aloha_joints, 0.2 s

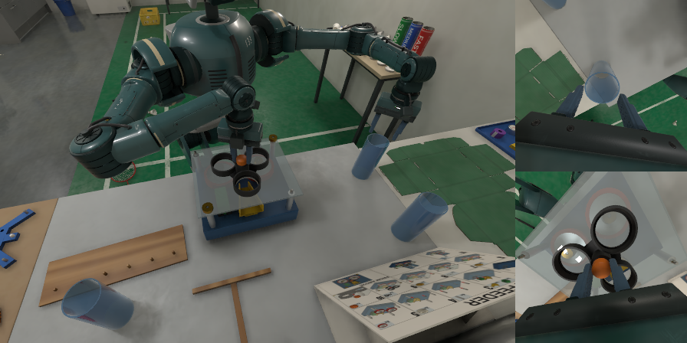R joints 90 44 -80 127 -84 98 134, 339 -138 205, 0 -1 -100, 77 63 0, 31. L joints 93 46 -86 79 91 -97 -37, 538 292 207, 0 0 -100, -94 -34 0, 62. Torso joints 353. Base. Camera 729 -407 693, -50 42 -76, 64 77 1
[1.622, 0.807, -1.497, 1.387, 1.588, -1.686, -0.642, 0.57, 1.567, 0.768, -1.399, 2.222, -1.469, 1.712, 2.346, 0.28, 0.353, 0.000, 0.000, 0.000]

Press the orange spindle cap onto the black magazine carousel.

[1.621, 0.808, -1.497, 1.388, 1.588, -1.685, -0.642, 0.57, 1.571, 0.766, -1.393, 2.217, -1.460, 1.715, 2.344, 0.00, 0.353, 0.000, 0.000, 0.000]
